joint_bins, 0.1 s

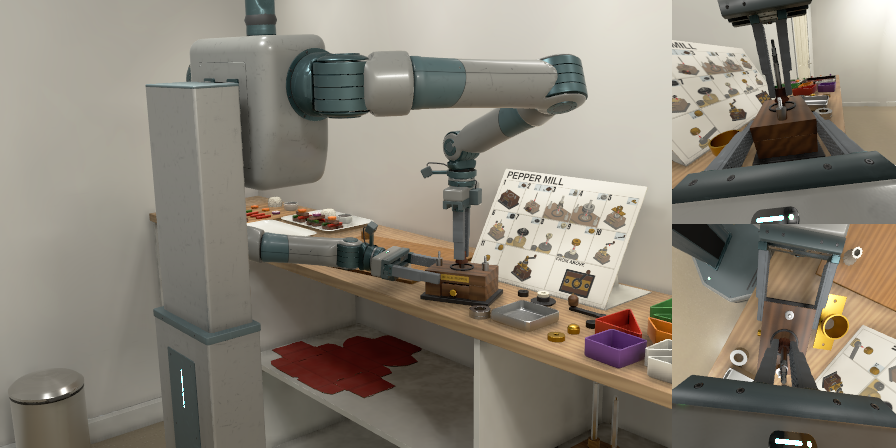R joints 90 29 -117 113 78 -65 -27, 510 -121 112, 0 0 -100, 91 41 0, 20. L joints 7 23 -46 97 109 -21 90, 492 -78 58, 40 -91 -9, -92 -40 0, 100. Torso joints 880. Base. Camera -842 -1400 607, 59 78 -22, 79 -61 -3

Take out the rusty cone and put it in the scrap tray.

129 128 128 129 129 128 128 15 128 128 128 128 128 128 128 179 128 128 128 128
